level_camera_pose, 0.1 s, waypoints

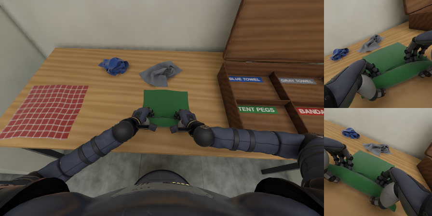R 72 600 293, -32 94 15, 4 -14 99, 39, tips 16 17 124, 21 69 126, 4 73 126, -13 70 122, -28 67 109. L -53 599 303, 33 94 12, -5 14 -99, 38, tips 15 -17 125, 21 -68 125, 4 -73 125, -13 -64 121, -28 -66 109. Base. Head 0 58. Camera 621, 0 85 53, 100 0 0
R518650323468594515504486599039t500500500i500500500m500500500r500500500l500500500 L487650326533594512495514401038t500500500i500500500m500500500r500500500l500500500 B500500500 E500500

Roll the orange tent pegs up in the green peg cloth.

R518649324468595502504500600023t500504500i500499499m500497500r500498500 L487649326532595499495501400022t500496499i500499500m500505500r500499500 B500500499 E495500
